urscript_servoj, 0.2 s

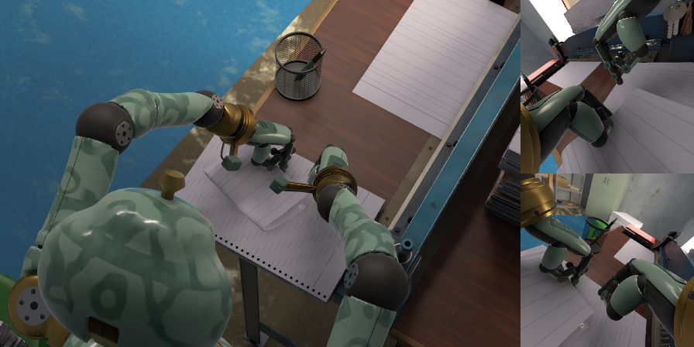R joints 119 -6 31 83 76 12 -68, 491 40 67, -4 33 -94, 99 11 0, 0, tips 18 37 67, 15 39 104, 5 36 62. L joints 112 17 19 75 31 -24 -62, 485 100 33, -20 -28 -94, -86 50 3, 0, tips 18 -37 68, 14 -42 105, 5 -37 63. Torso joints 659. Camera -34 -206 1309, 35 23 -91, 54 -84 -1
servoj([2.0697, -0.0981, 0.5354, 1.4432, 1.3276, 0.2116, -1.1920]) # right
rq_move(255) # right
set_thumb([0.018, 0.037, 0.067]) # right
set_index([0.015, 0.039, 0.104]) # right
set_middle([0.005, 0.036, 0.062]) # right
servoj([1.9551, 0.2981, 0.3319, 1.3132, 0.5371, -0.4226, -1.0868]) # left
rq_move(255) # left
set_thumb([0.018, -0.037, 0.068]) # left
set_index([0.014, -0.042, 0.105]) # left
set_middle([0.005, -0.037, 0.063]) # left
set_torso([0.659])

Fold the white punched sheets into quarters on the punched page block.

servoj([2.0785, -0.0685, 0.5784, 1.4959, 1.2063, 0.2604, -1.0968]) # right
set_index([0.015, 0.039, 0.105]) # right
servoj([1.9441, 0.2978, 0.3330, 1.3101, 0.5362, -0.4206, -1.0903]) # left
set_thumb([0.018, -0.037, 0.067]) # left
set_index([0.012, -0.048, 0.106]) # left
